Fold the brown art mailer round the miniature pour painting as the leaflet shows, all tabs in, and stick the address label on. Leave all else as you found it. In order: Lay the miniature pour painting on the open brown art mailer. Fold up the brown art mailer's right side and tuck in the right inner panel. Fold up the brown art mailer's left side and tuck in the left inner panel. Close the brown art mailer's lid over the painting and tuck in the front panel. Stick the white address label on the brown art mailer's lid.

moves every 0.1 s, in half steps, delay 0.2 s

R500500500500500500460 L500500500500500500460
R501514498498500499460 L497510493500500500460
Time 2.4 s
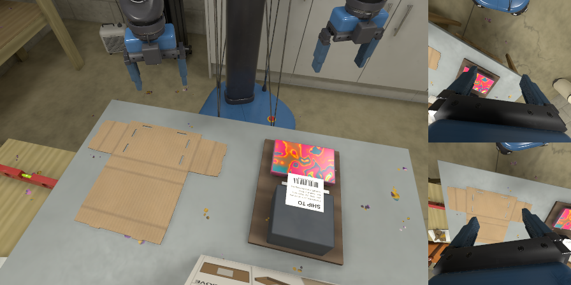C554 R467604366500600500599500513094e478569442 L570602376500600500599500513094e583567451

R501536496497500501460 L492526483497500501460
R513562495496500499500 L500542478494500498460
R537584496493500500460 L515556479491500499460
R562584501491500499460 L538554494493500500460
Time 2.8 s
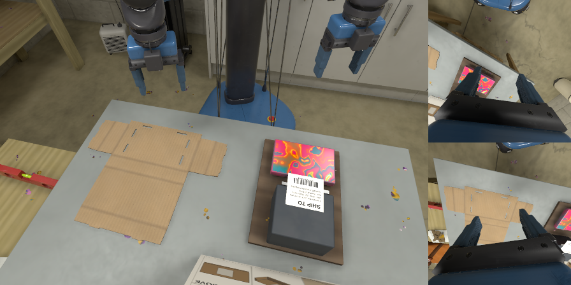C554 R467610366500600499599500513076e478569443 L569606373500600499599500513070e583566451

R588568507491498499460 L560542515493500500460
R606548512491498499460 L575530532491498499466
R614536518491500499500 L581520541491498499500
R615526520491500499500 L579512547494500498500
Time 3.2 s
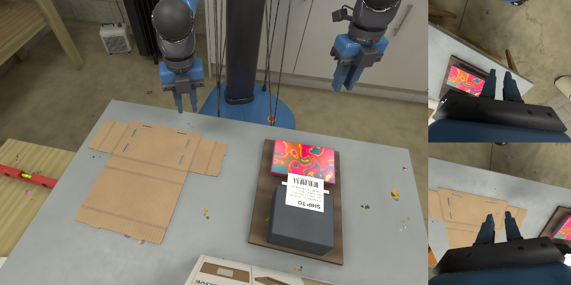C554 R483627366501600494599500514018e482572449 L579617373501600494599500513012e585568455

R612520521494500498500 L579506552494500498500
R609514521494500498500 L575502554494500498500
R609508521494500498500 L572500554494500498500
R611500525494500498500 L569498552494500498500
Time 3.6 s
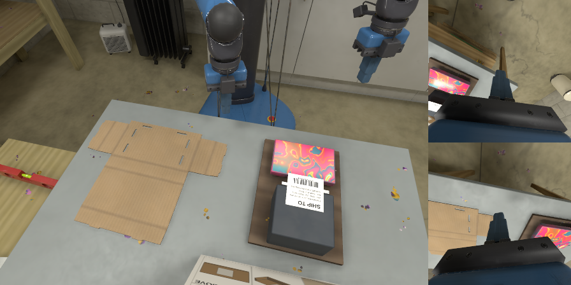C554 R507632371501599488599501514000e487573455 L597619384501599488599500514000e591573468

R612488528494498498500 L564494549494498498500
R609482531495498497500 L556490546
R608480533495500497500 L548490540497500498500
R607474535494500498500 L535490534494500498500
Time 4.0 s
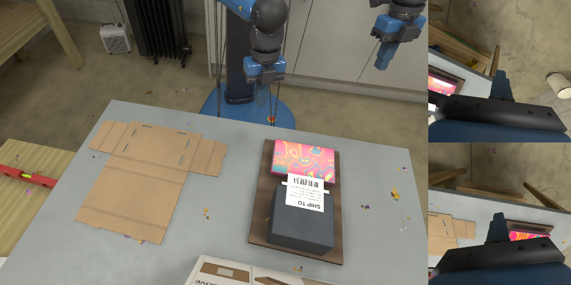C554 R531631376501599484599501514000e492573457 L611618395502599483599500514000e592575481

R604468535494500498500 L522490525494500498500
R601460540494500498500 L511490515494500498500
R594456547494498498500 L503494507494498498500
R574456548494498498500 L499496502494498498500
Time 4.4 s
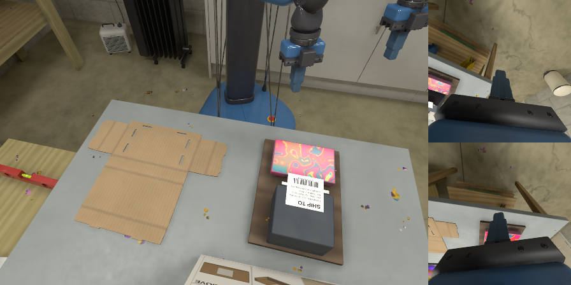C554 R555625384502598479599501514000e499572457 L618616402503598479599500514000e591576487

R547460542494500498500 L498498499494500498500
R524472529
hold
hold
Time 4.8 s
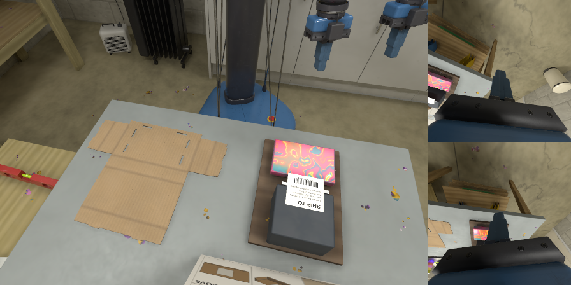C554 R569616394503597474599501515000e505571458 L618615402504597475599500515000e590576490

hold
hold
B502500498
B506501493
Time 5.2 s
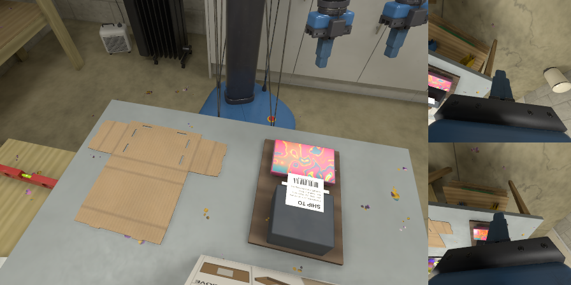C554 R569616394503597474599500515000e505571459 L618615402504597475599499515000e590576491

B512502486
B518502480
B524502474
B529503468
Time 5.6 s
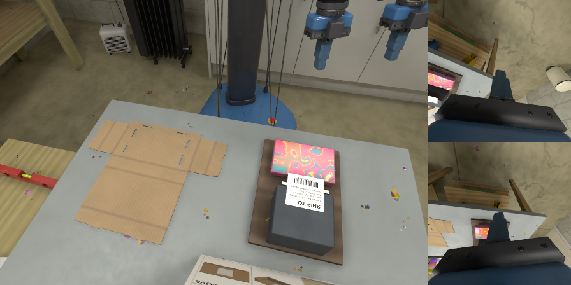C554 R567615391503597474599500512000e505571457 L616615397504597474599499512000e590576487

B532503464
L498500499 B535503461
B536503459
B537503458
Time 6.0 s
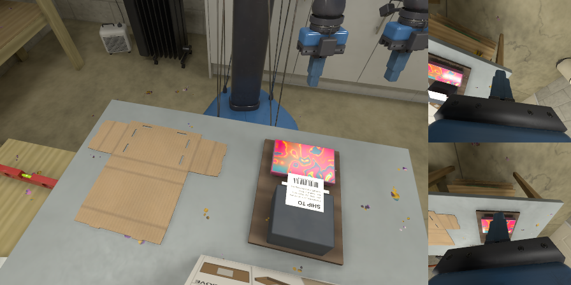C554 R558616374500597474600500502000e503571448 L607615376501597474600500502000e591576470

B536503459
B535503460
B533503463
B529503467
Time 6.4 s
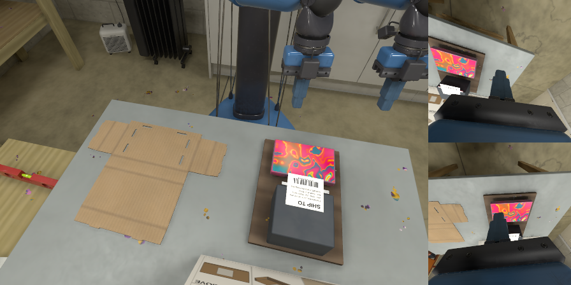C554 R545616356497597474599500489000e500571436 L594615352498597475599499489000e589576447

B524503473
B519502478
L501498506499500502500 B514501484
B508501491
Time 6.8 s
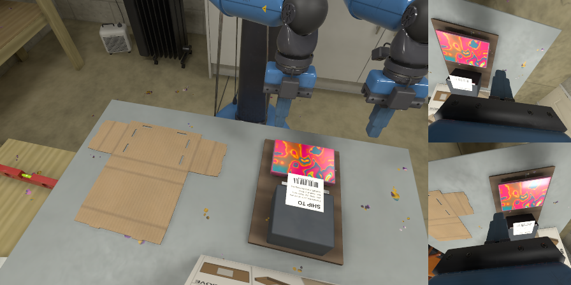C554 R533616344495597475598500480000e496571427 L581616334495597475598499480000e586576429

L501498503
hold
hold
hold
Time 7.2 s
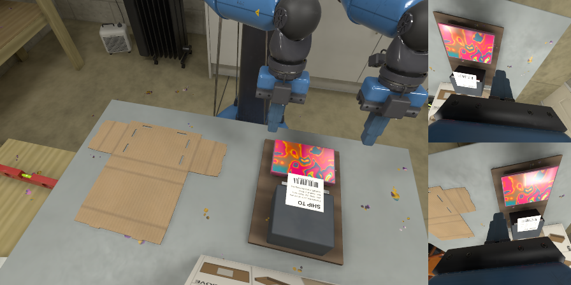C554 R530616341494597475597500477000e494571425 L578616331494597475597500477000e585576424

hold
hold
R500504500 L500504500
R500514500e500514500 L500514500e500514500
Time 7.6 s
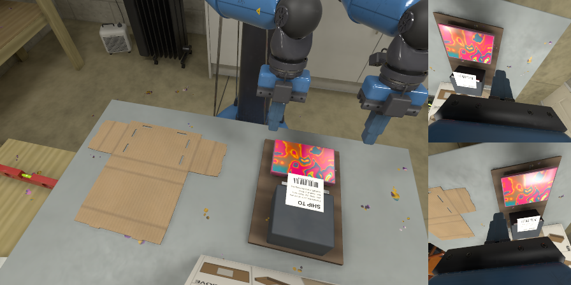C554 R530616342494597475597500477000e494571425 L578615331494597475597500478000e585576424

R502530501e500532500 L502530501e500532500
R500544500e500542500 L500544500e500542500
R500552500e499542502 L500552500e501542503
R498548499e499542502 L500548500e501540503
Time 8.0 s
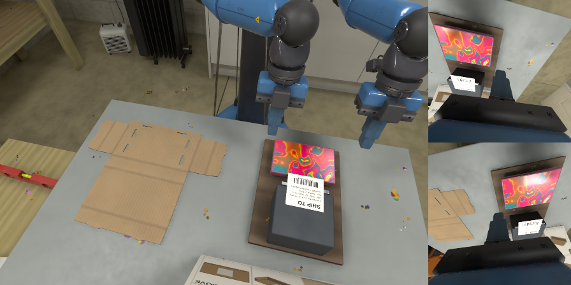C554 R530621342494597475597500477000e494575425 L578620331494597475597500478000e585579424

R500538500e500540500 L500538500e500540500
R500536500e500540500 L500536500e500540500
R502534501e500540500 L500534500e501540498
R500522500e501536498 L500522500e499538497
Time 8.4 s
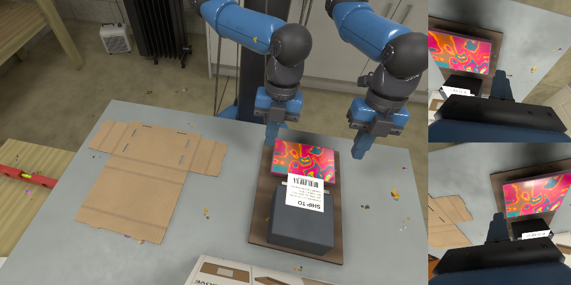C554 R530631341494597475597500477000e494584425 L578631331494597475597500478000e585588424

hold
R500500500
hold
hold
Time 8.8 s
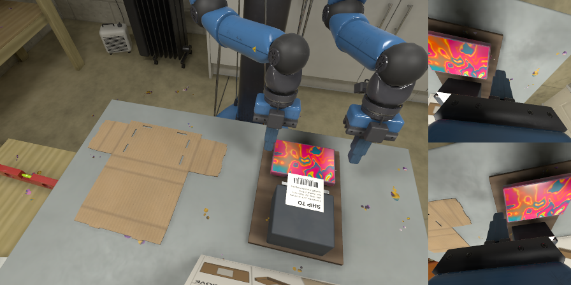C554 R530635341494597475597500477000e494591425 L578634331494597475597500478000e585596424

hold
R496516502500502500500 L492518497500502500500
R493534503 L487536494
R494540501500502500500 L488544497500502500500
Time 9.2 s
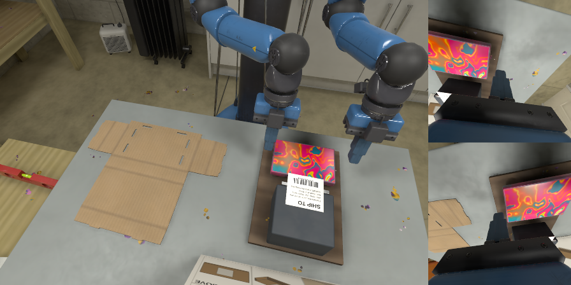C554 R530635342494597475597500477000e494591425 L578635331494597475597500477000e585595424

R501536498 L488540499500502500500
R511526498 L488530504
R517514497 L485516504
R519504496 L482506505
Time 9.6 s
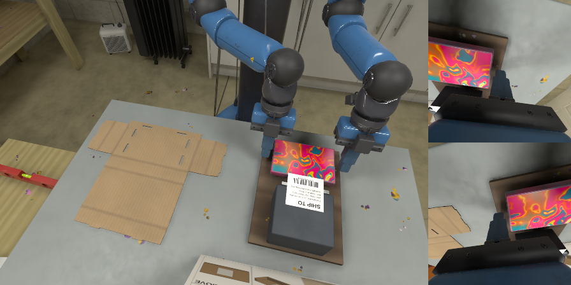C554 R530644342493597475597501476000e494591426 L575644330494597475597500476000e585595424

R518500498 L482500505
R513500499 L488498504
hold
L488502504501502503500
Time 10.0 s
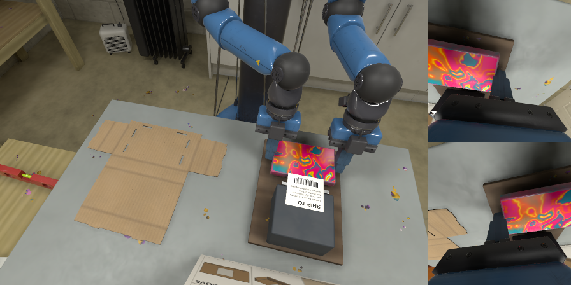C554 R532645341492597475597502475000e495590424 L573645331495597475597499476000e585595425

hold
R513496499 L489498505
R512484501 L487484508
R508466503499494494500 L484470516499498504500
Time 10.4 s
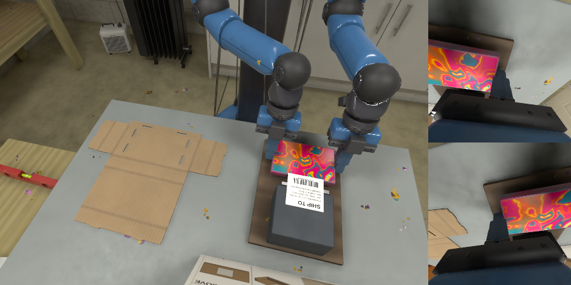C554 R532645341492597476597502475000e495590424 L573645331496597475597498476000e585595425

R499454502499484494500 L475460529499486504500
R489456502499472494500 L465458541499476504500
R477468499499466494500 L451468547501470506500
R467482495501462496500 L441482547501466506500
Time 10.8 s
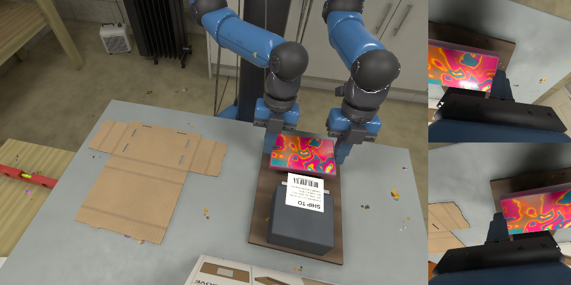C554 R530638342493597475598502482000e494591425 L571638335498597474599498484000e585595427

R465494488501460496500 L436496544499464504500
R464502485501460496500 L435504538498464506500
R471508482501462496500 L434508530498466506500
R478510480501462496500 L436508522498466506500
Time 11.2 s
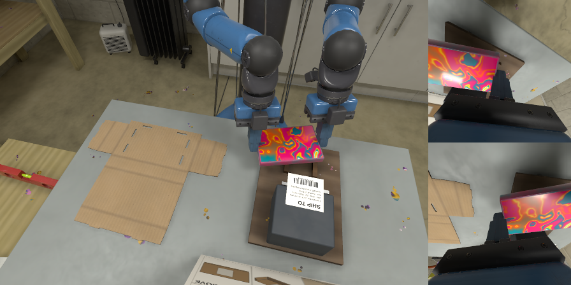C554 R520636341500597474600502510000e489592428 L562636345506597475599497511000e588595432

R488506475501464496500 L448504513498468506500
R498504474501470496500 L459502503498474506500
R507502486501482496500 L472500498498484506500
R511500498501492496500
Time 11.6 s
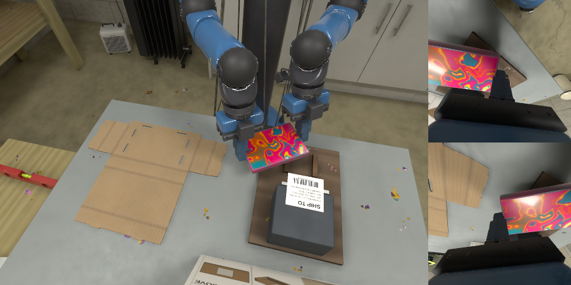C554 R513638335507597475594502535000e487592426 L552638350512596477593497536000e589595430

hold
hold
hold
hold
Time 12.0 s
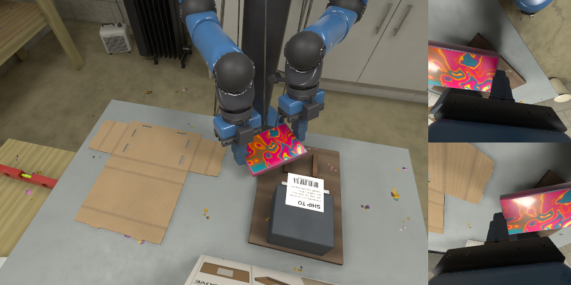C554 R512638333508597476592502539000e487591424 L551638350513596477591497541000e588595429

hold
R513500506 B500500499
B500500496
B501500493
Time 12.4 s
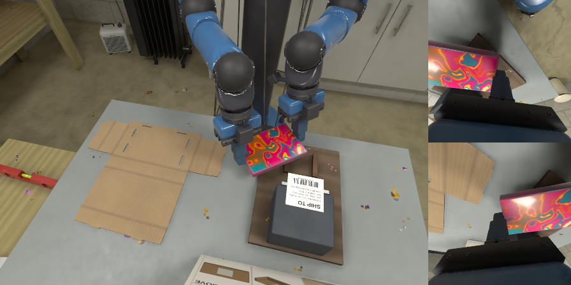C554 R512638333508597476592502539000e487591424 L551638350513596477591497541000e588595429

B502500491
B502500489
B502500487
B502501486
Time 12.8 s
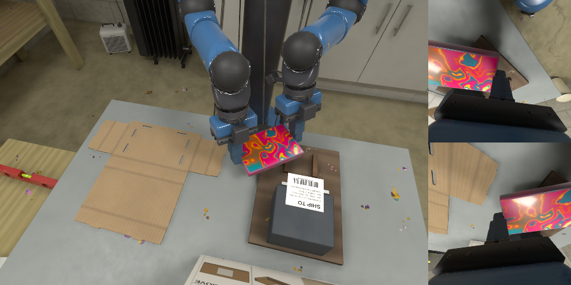C554 R509638334508597475593502537000e486591425 L549638349513596477592497539000e587595428

B502501484
B503500483
B503500484
B503501484
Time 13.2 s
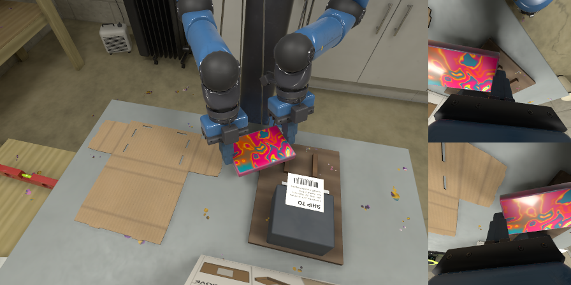C554 R504638334506597475594502533000e485591426 L544638348511597476594497534000e586595424

B502500484
B502500485
B502500487
B502501489
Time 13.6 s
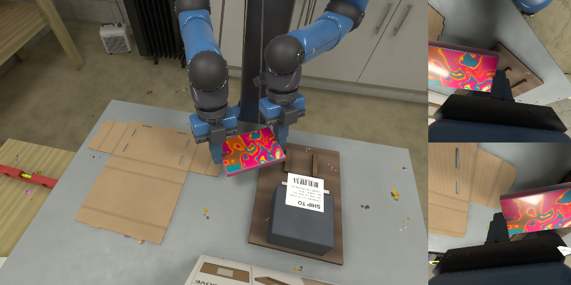C554 R498638335505597475596502528000e483591428 L538639346510597476595497530000e584595421

B501500491
B501500494
B501500496
hold
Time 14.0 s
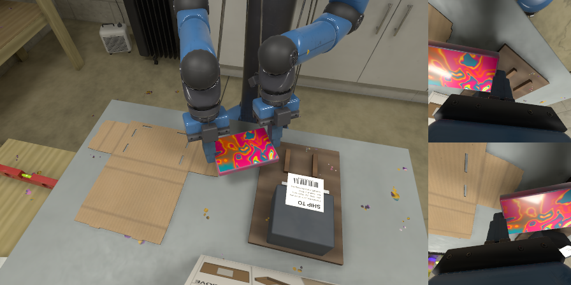C554 R494638335504597475597502525000e482591429 L535639346510597476596497527000e583595418

B500500498
B500500496
B501500493
B502500491
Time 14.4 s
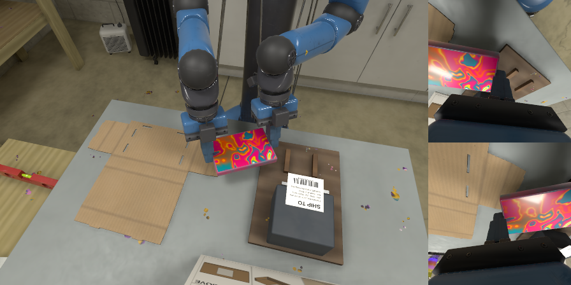C554 R493638335504597475597502524000e482591429 L534639346509597476597497526000e583595418

B502500489
B502501487
B502501485
B503500484
